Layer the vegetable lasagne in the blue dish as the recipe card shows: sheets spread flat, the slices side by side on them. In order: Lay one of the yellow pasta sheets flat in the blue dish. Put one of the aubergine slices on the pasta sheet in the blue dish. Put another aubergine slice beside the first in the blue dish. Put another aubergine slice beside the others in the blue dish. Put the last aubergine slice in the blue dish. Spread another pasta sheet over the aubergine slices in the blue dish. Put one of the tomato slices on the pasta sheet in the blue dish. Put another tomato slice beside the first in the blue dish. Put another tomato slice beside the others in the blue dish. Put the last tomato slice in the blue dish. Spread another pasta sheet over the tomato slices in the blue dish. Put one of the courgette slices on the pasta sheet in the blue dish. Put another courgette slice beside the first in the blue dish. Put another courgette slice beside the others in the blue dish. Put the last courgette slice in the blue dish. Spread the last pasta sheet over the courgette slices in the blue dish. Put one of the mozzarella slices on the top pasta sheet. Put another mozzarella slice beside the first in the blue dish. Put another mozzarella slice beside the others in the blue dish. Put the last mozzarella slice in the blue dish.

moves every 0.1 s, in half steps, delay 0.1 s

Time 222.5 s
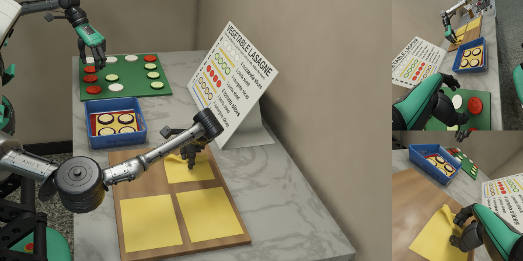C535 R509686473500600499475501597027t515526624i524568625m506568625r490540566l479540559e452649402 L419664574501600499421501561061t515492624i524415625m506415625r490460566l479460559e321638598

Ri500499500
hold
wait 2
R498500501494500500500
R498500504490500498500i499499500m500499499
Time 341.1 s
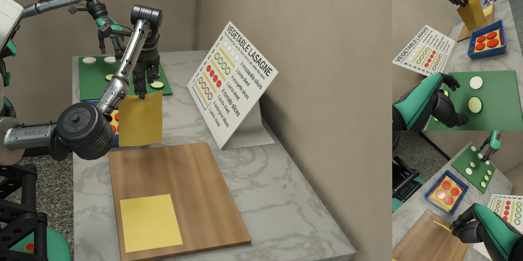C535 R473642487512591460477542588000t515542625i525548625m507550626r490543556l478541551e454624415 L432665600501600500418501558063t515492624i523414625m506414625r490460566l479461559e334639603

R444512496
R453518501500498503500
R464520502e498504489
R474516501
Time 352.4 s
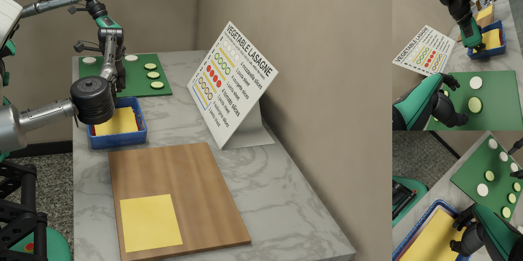C535 R443677535516584448476554581025t510517624i521557625m504557625r490543556l478541551e448631458 L432665600501600500418501558063t515492624i523414625m506414625r490460566l479461559e334639602

R498496504
R498494510
R498492513
R495488515503500500500
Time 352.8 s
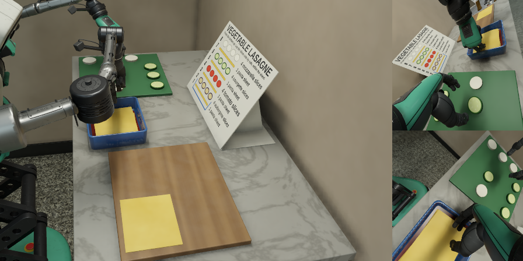C535 R443677536516584448476554581025t510517624i521557625m504557625r490543556l478541551e447631459 L432665600501600500418501558063t515492624i523414625m506414625r490460566l479461559e334639602

R493484514504500502500e492484507
R494484511507500502500e496478498
R497484505510500502500e501480492
R500486503510500502500e507490486
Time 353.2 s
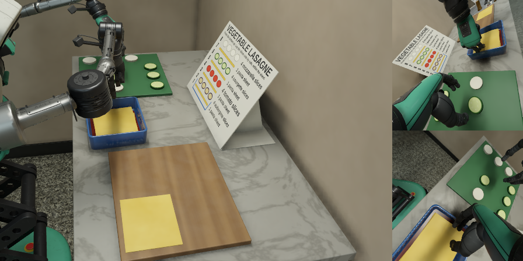C535 R442674539515586451476551582025t510517624i521557625m504557625r490543556l478541551e446628461 L432664600501600500418501558063t515492624i523414625m506414625r490460566l479461559e334638602

R501484502508500503500
R501488502508500503500
R500484503507500502500
R498492501506500500500
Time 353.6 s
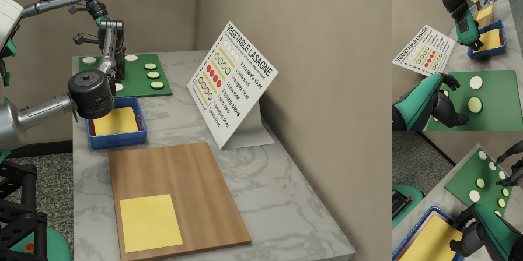C535 R442671540513589456475546585025t510517624i521557625m504557625r490543556l478541551e447627458 L432665600501600500418501558063t515492624i523414625m506414625r490460566l479461559e334639602

R498496501504500502500e500490494
R500498500
hold
hold
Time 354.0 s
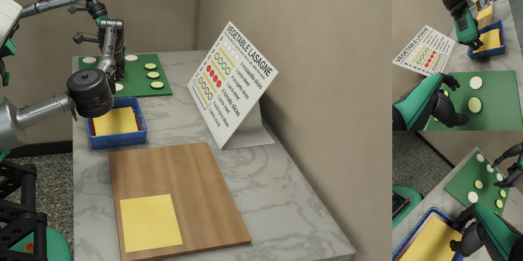C535 R442670540513590458474543586025t510517624i521557625m504557625r490543556l478541551e447625457 L432664600501600500418501558063t515492624i523414625m506414625r490460566l479461559e334639602

hold
R502488493503500500500t505509501i503511500m502511500r500498507l501498506 L500500500
R505476485506500500500 L500502500
R510462472511500504500i502509500m502509500l500499505 L499504498
R517454459514500504500r500500502l500500502 L497508500
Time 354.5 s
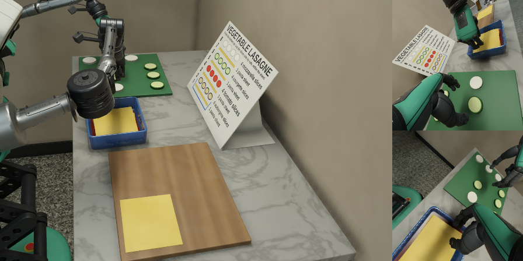C535 R443668538512591461474541587027t514524625i524566625m506566625r490541562l479539556e449624453 L432665600501600500418501558063t515492624i523414625m506414625r490460566l479461559e334639602

R524458436514500504500r500500502l500500502 L497512500
R528466420512502505500r500500502e525500404 L500514500
R532480409511502504500r500500502l500500502e520506395 L502514499
R532488406508502503500e513512396 L502514499
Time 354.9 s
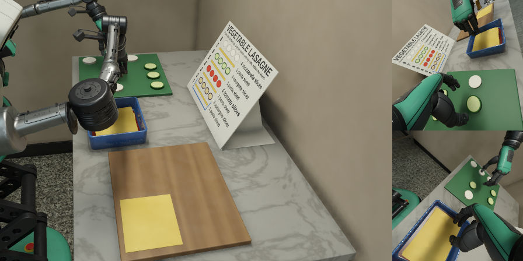C535 R447661528510595469474532591027t515525625i524568625m506568625r490541565l479539559e453624440 L431667600501600500418501558063t515492624i523414625m506414625r490460566l479461559e334639602

R531492404508502503500e507516398 L500514500
R528496404507502505500e500520399 L499518498
R530496407507502505500e492520403 L502516499
R532496409505502503500e485516407 L502510499
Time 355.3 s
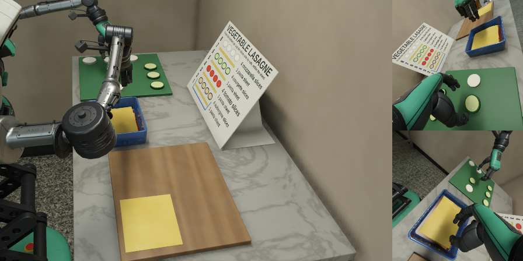C535 R453659509508597476474526593027t515525625i524568625m506568625r490541566l479539560e455628418 L431671600501600500418501558063t515492624i523414625m506414625r490460566l479461559e333639602

R530504410505502503500 L499516498
R531506411504502502500 L500514500
R536508410504502502500 L501514502
R540512406 L500514500
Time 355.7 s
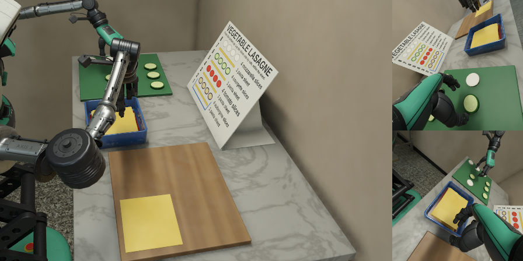C535 R460659489506598480475520595027t515525625i524568625m506568625r490541566l479539560e450633396 L432674600501600500418501558063t515492624i523414625m506414625r490460566l479461559e332638602

R541516404 L499514498
R539516405500502500500e462510432 L497514500
R537516409e459508438 L497516500
R536510410501502502500e461508446 L499514498
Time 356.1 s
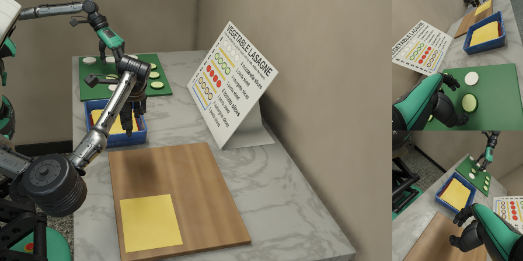C535 R467662472505598482476519595027t515525625i524568625m506568625r490541566l479539560e444635385 L432676600501600500418501558063t515492624i523414625m506414625r490460566l479461559e332638602

R533506410e459506450 L500508500
R530514407e459510453 L497518500
R536510410500502500500 L501512502
R537514412 L500514500
